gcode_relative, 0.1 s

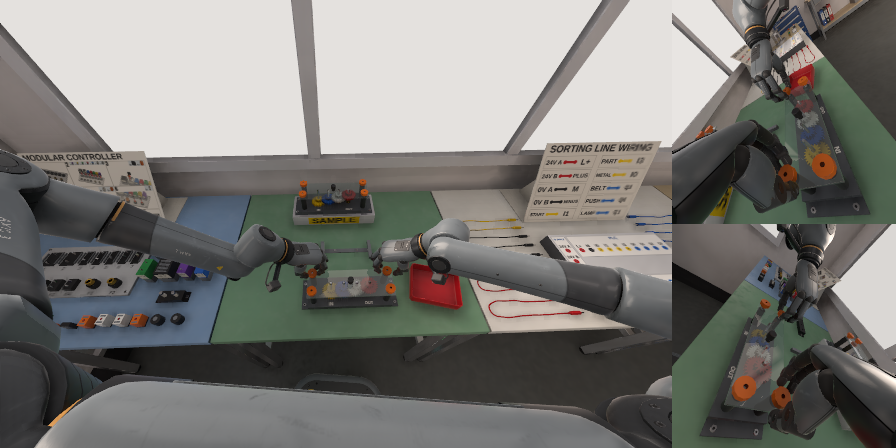R 444 -131 899, 0 -1 -100, 28 96 -1, 32, tips 16 23 124, 26 71 125, 6 71 125, -13 40 66. L 423 93 902, 2 1 -100, -45 89 0, 20, tips 18 -27 124, 25 -65 124, 6 -64 123, -14 -43 56. Base. Camera 125 5 1507, 62 4 -78, 6 -100 0

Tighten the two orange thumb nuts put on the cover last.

T1 G91 G1 X0.0 Y0.0 Z0.0 A0.1 B-0.1 C10.3 S32.3
T2 G91 G1 X-0.1 Y-0.3 Z0.4 A0.0 B-0.2 C-10.3 S5.5
